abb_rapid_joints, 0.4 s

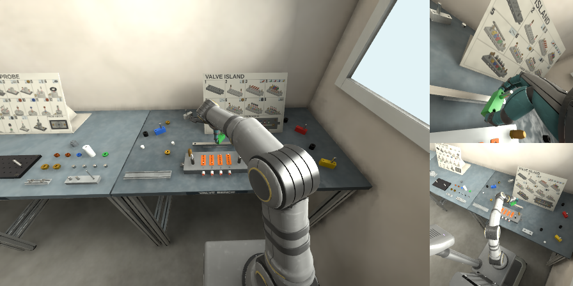R joints -21 19 2 88 -37 57 73, 546 115 87, 0 0 -100, 83 -55 0, 51, tips 13 7 105, 18 71 106, 4 71 105. Torso joints 425. Base. Camera 21 156 551, 72 -2 -69, -3 -100 0
MoveAbsJ [-20.6,18.9,2.2,88.1,-37.4,56.6,72.6], vmax, fine, tool0;
g_MoveTo 51.2;
Set_thumb [12.9,6.9,104.6];
Set_index [17.5,70.6,105.5];
Set_middle [3.9,70.7,105.3];
Set_torso [425.1];
Set_base [0.0,0.0,0.0];

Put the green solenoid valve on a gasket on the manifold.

g_MoveTo 36.5;
Set_thumb [13.1,21.2,103.6];
Set_index [17.8,61.6,104.5];
Set_middle [3.4,64.6,104.5];
Set_base [-6.6,-10.5,0.0];
